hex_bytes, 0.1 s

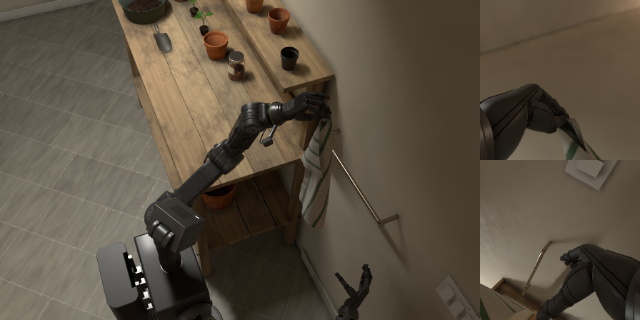R 357 1440 641, -27 -26 93, 96 0 28, 81, tips 13 -10 103, 18 89 104, 3 90 105, -11 90 102, -24 88 86. L 226 937 857, 96 26 -11, -26 97 3, 0, tips 11 -39 103, 18 -41 105, 3 -42 107, -10 -38 102, -23 -71 92. Camera 1623, 0 80 60, 100 0 0

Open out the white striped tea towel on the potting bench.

800800800800800800000800800800800800800800800800800800800800800800800800800800800800FFF800800800800800800800800800800800800800800800
